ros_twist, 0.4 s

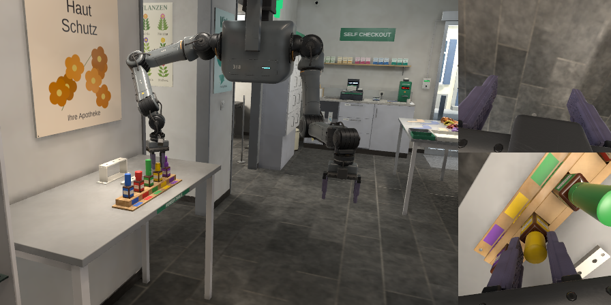R 242 -396 987, 0 0 -100, 73 -68 0, 33. L 465 420 1026, 0 0 -100, 0 -100 0, 94. Base. Camera 1745 386 1473, -93 -27 -24, -29 96 3

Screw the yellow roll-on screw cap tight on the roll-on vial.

right_twist: {linear: {x: 0.000, y: 0.000, z: 0.000}, angular: {x: 0.00, y: 0.00, z: 0.85}}
right_gripper: {position: 0.027}
left_twist: {linear: {x: 0.000, y: 0.000, z: 0.000}, angular: {x: 0.00, y: 0.00, z: 0.00}}
left_gripper: {position: 0.094}
cmd_vel: {linear: {x: 0.000, y: 0.000}, angular: {z: 0.000}}
